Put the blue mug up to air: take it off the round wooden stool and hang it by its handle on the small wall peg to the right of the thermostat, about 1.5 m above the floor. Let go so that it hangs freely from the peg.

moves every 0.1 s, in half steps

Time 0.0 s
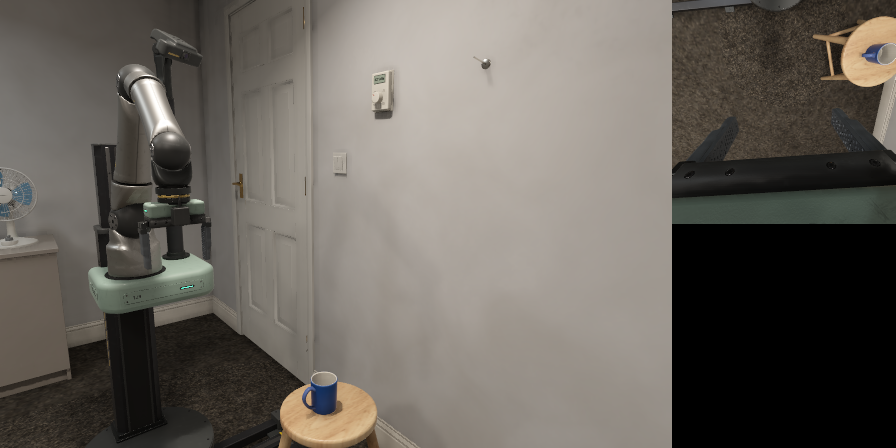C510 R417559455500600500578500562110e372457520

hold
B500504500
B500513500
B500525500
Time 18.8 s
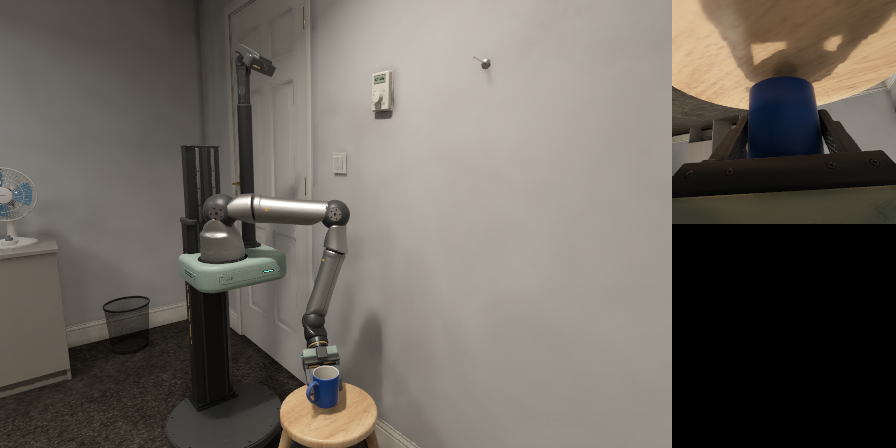C510 R494676521521564426596500527077e500551580

R500492500
hold
hold
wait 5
R500492500
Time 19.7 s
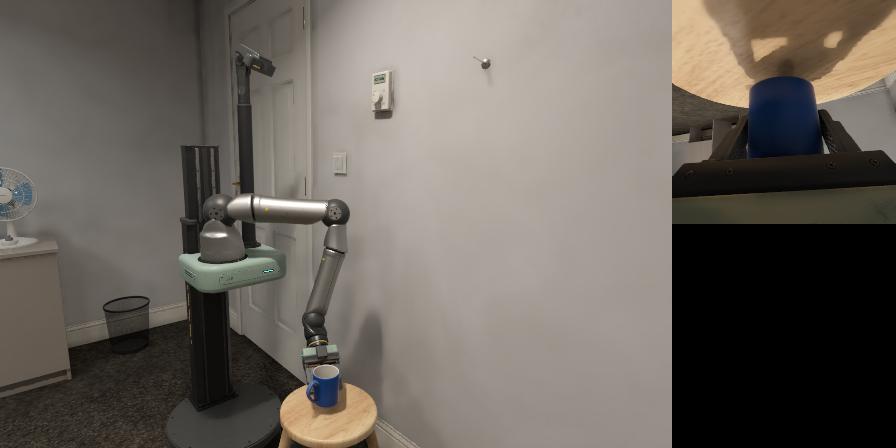C510 R494675521521564426596500527077e500550580

R500484500
R502478501499498502500
R502472501497496501500
R503468499494496501500
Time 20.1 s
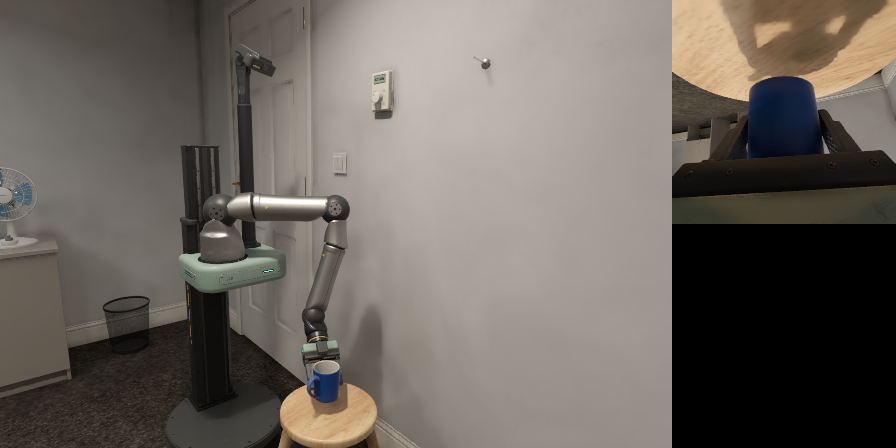C510 R495671521521563426596501528077e500546580

R504468501493494500500
R504464501493492500500
R502462501492492502500
R504462501490494500500
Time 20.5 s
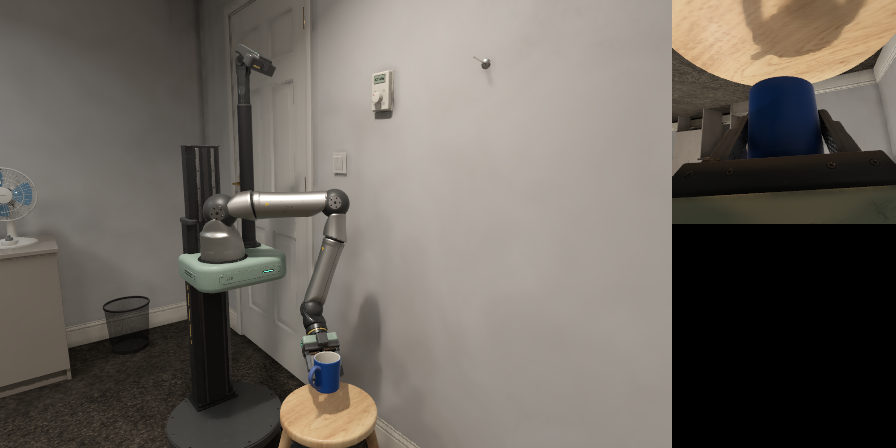C510 R495663521525560424594503533077e500541584

R506464502490494500500
R503468502493494500500
R502470501494494501500
R502474501494494501500
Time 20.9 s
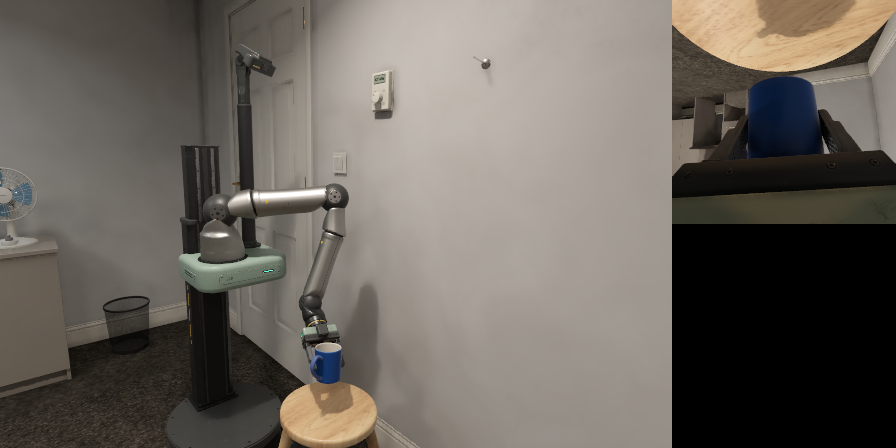C510 R496656521528556422593505537077e499537587

R503480502496496499500
R502490501
hold
hold
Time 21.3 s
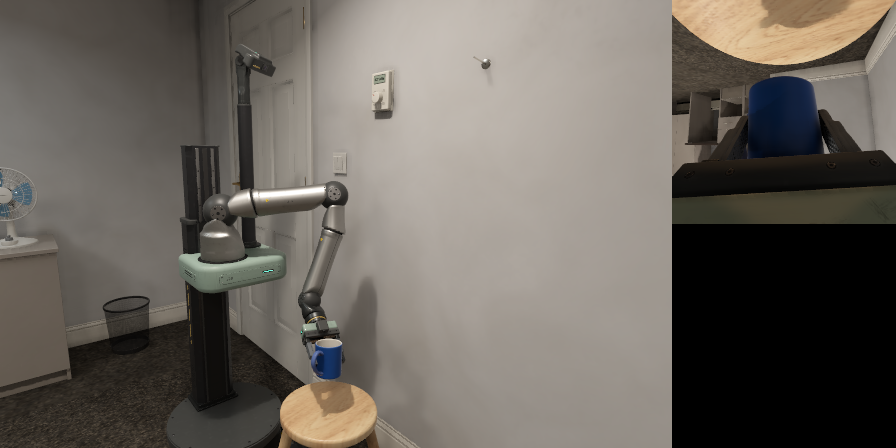C510 R497654521530554421592506539077e499536588

R500498500
R500496500
R502490501497498501500
R503482502494496501500
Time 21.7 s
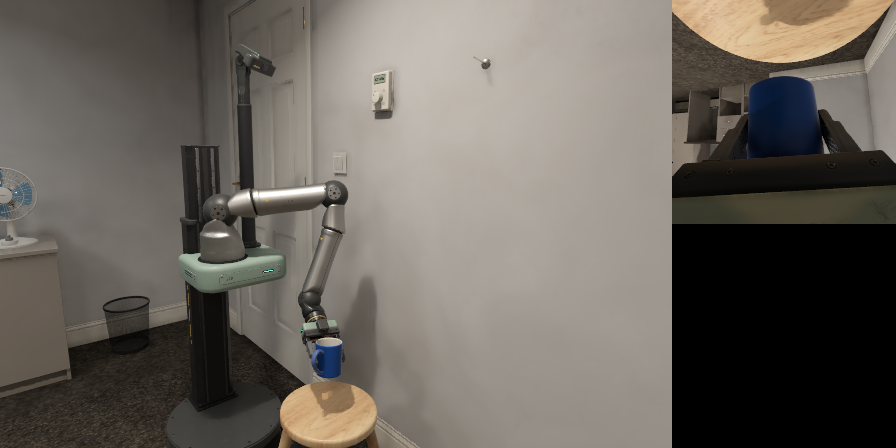C510 R497652521531553421592506540077e499535589

R503476502494496501500
R505474503494494501500e495486521
R507470505493494500500
R507466505493494500500
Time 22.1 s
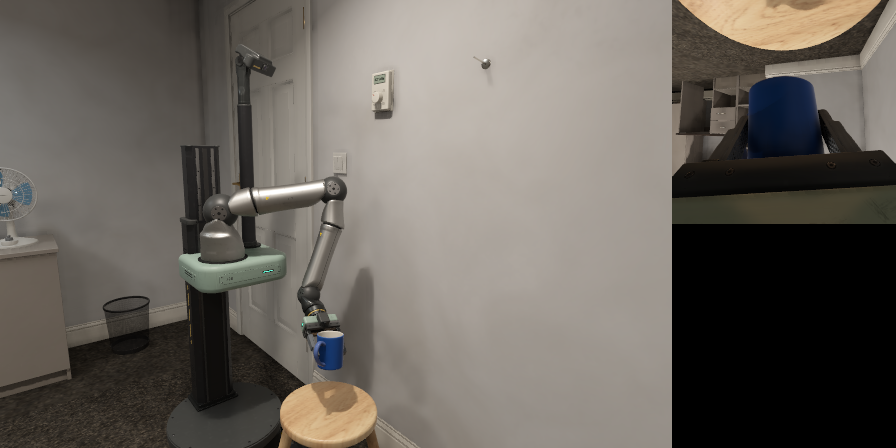C510 R498646522534550420590509543077e498532593

R508464503493494500500
R508462506493492500500
R510460507492492502500
R510456507490492500500
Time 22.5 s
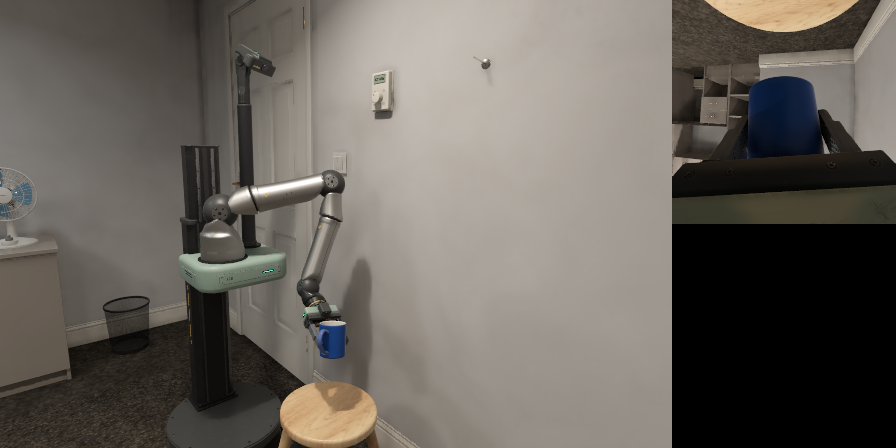C510 R500638523538546420587512548077e496527596

R512452508490492500500
R512452508490492500500
R513450509490490500500
R515448510487490501500
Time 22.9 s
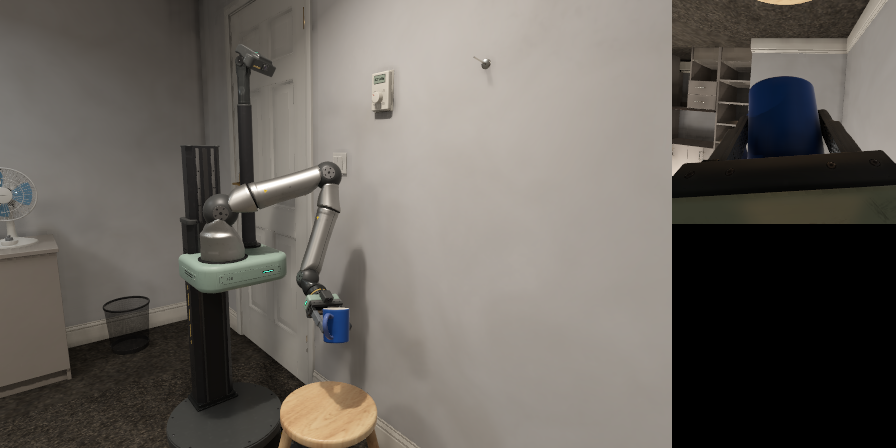C510 R503627525544540419583516553077e493520600

R515444510487490501500
R515440510490490500500
R516438508490488500500
R518438510487488501500
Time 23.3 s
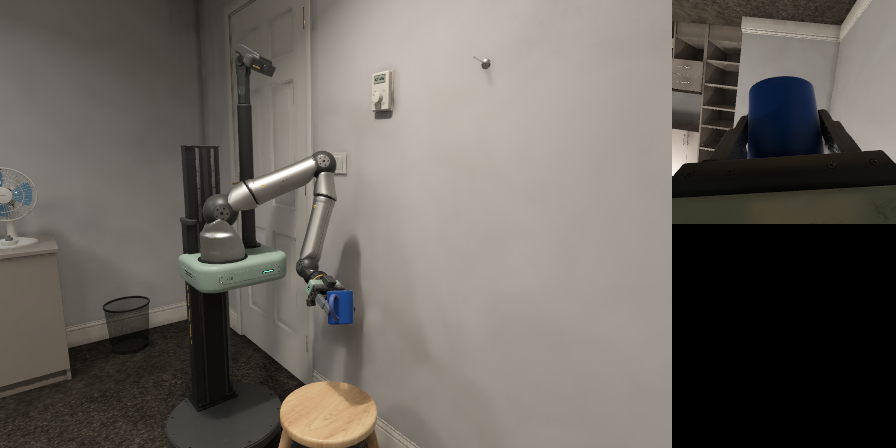C510 R506614527550534420578522558077e489510605

R521440512487488501500
R523438513486490500500
R523436513486488500500
R523432513487488501500
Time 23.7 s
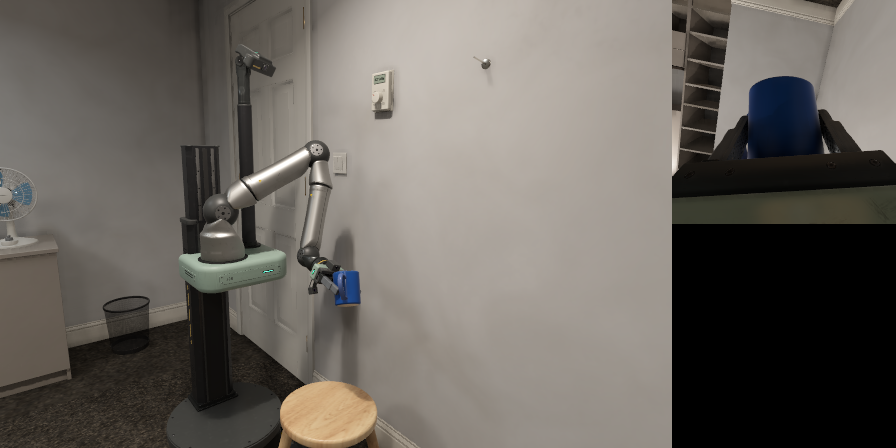C510 R511600530557526422572528563077e483501608

R524432514487488501500e464454517
R525430517486488500500e462456517
R525430517486488500500e460454512
R526432518487486501500e459454506
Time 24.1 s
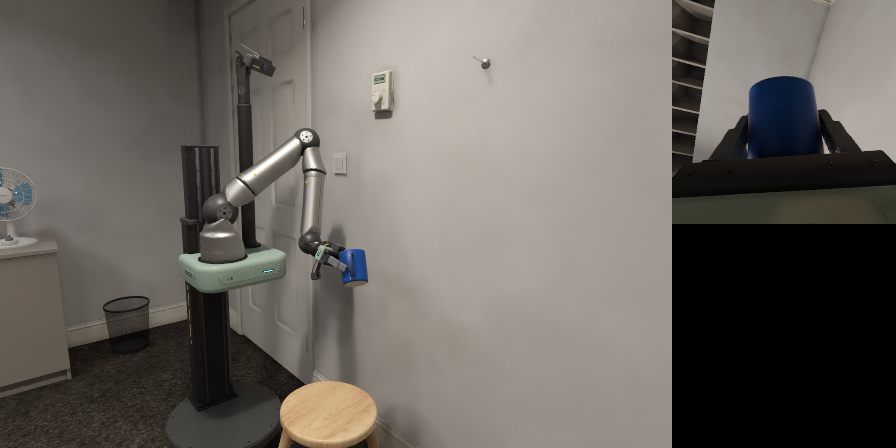C510 R517584534564519426566535566077e474491611

R530432520487486501500
R529428518486488500500
R527428514486488500500
R526430515486486500500
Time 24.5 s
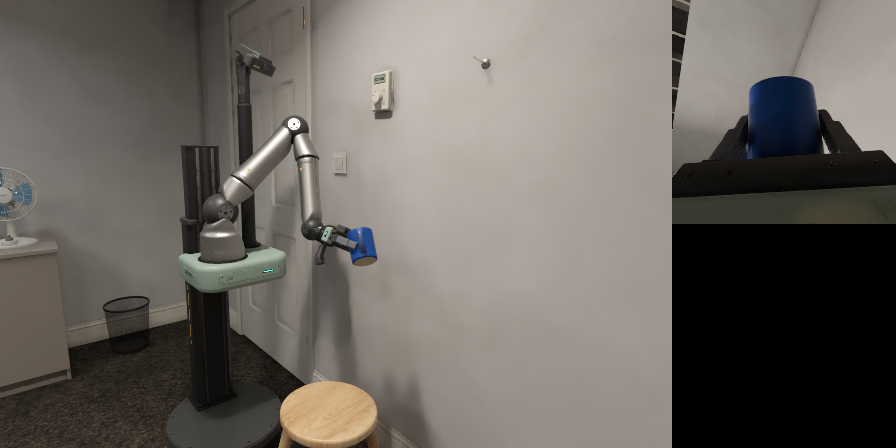C510 R523569538571513431559543569077e464480611

R526432515486486500500
R526432515486486500500
R527430514487488501500
R530430513487488501500
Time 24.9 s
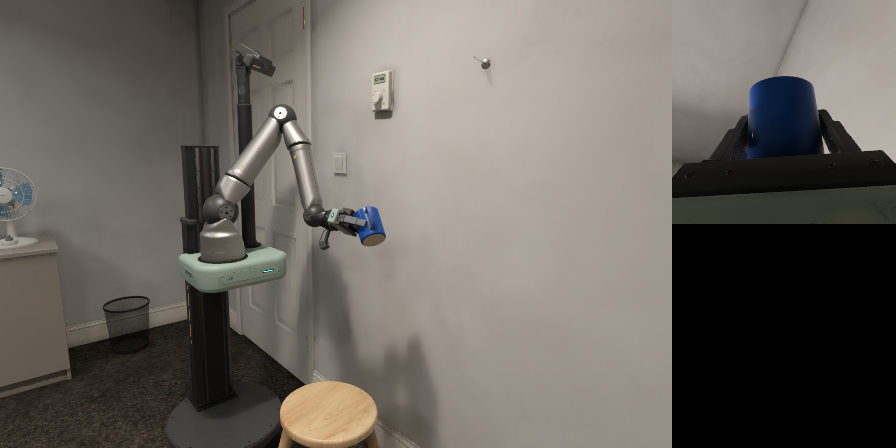C510 R529554541578507437551551569077e454471607

R529430515486486500500
R528432516486486500500
R528434516487488501500
R529434515487488501500e456476482
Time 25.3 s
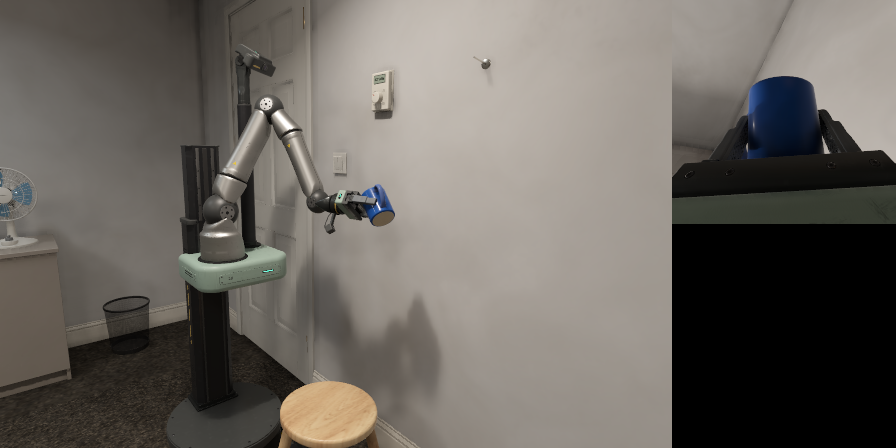C510 R536539544584502445544558569077e443464602

R529434515486488500500
R527436514486488500500
R527438511487488501500
R525442512487488501500
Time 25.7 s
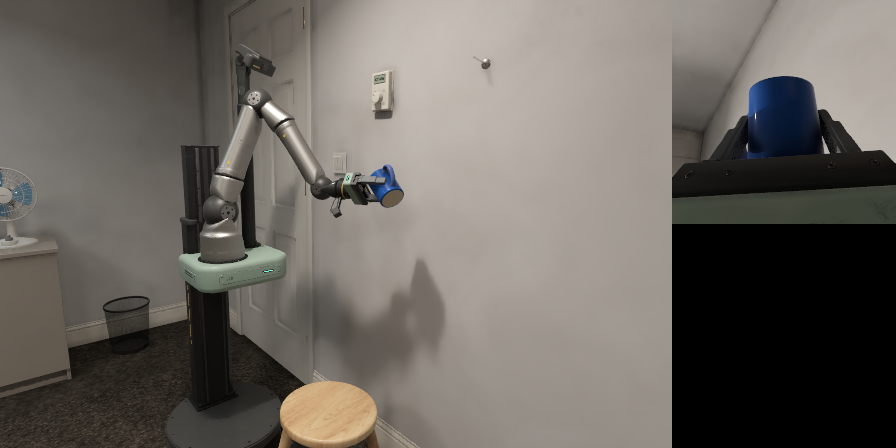C510 R542525547588497453537566566077e435459597

R524442511488488499500
R524444511488488499500
R522446510490488500500
R520448509490488500500
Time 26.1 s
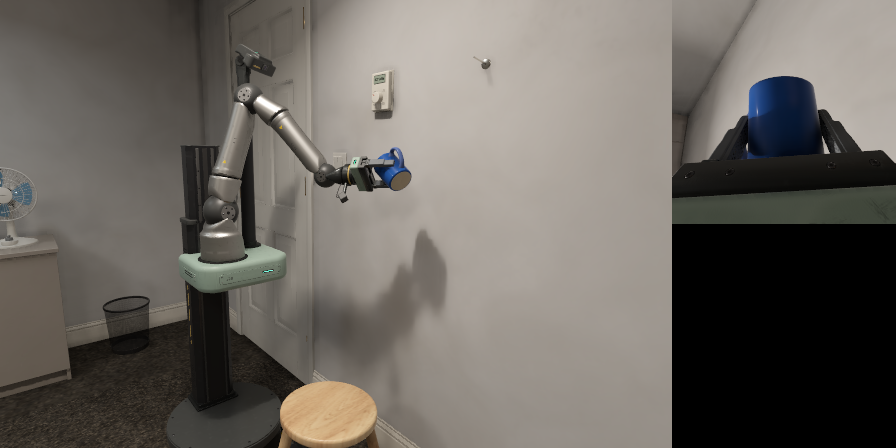C510 R547513550592494462530571563077e429456591

R519450508488490499500
R519452508488490499500
R520456506490490500500
R519456504492492502500
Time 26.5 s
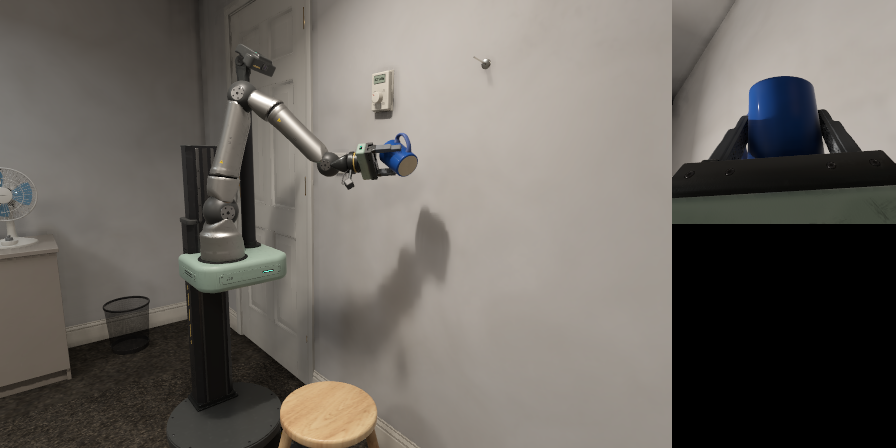C510 R552503551595492470525576559077e425455588

R519458504492492502500
R517460504490490500500
R515464503491492499500
R512466503493492500500
